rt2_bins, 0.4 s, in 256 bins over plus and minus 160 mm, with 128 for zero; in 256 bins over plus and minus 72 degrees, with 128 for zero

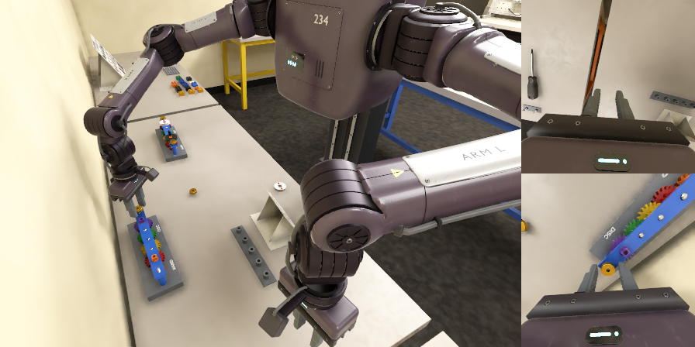R 534 -255 89, 0 0 -100, 75 66 0, 38. L 430 343 211, 0 0 -100, 0 -100 0, 28. Base. Camera 630 475 699, -49 -63 -60, -79 61 0

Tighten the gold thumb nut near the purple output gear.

0 128 128 128 128 128 128 176 128 128 128 128 128 128 190 128 128 128
